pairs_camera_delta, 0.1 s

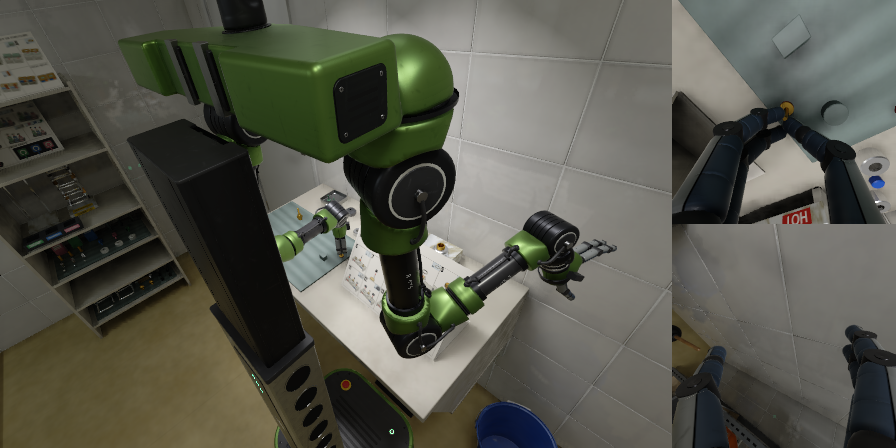R 611 116 782, 88 16 45, 33 -88 -34, 126, tips 0 -75 146, 12 74 147, -12 74 147. L 26 105 1313, 12 81 57, 0 -58 82, 0, tips 0 7 145, 12 -8 147, -12 -3 146. Base. Camera 939, -12 -78 -61

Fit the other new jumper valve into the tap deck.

R: position x=+0 y=+0 z=+0 thumb thumb_x=+0 thumb_y=+0 thumb_z=+0 index index_x=+0 index_y=+0 index_z=+0 middle middle_x=+0 middle_y=+0 middle_z=+0 | L: position x=-1 y=-5 z=-4 thumb thumb_x=+0 thumb_y=-4 thumb_z=-1 index index_x=+0 index_y=+5 index_z=-2 middle middle_x=+0 middle_y=+1 middle_z=+0 | base forward=+0 left=+0 turn_left=+0.0
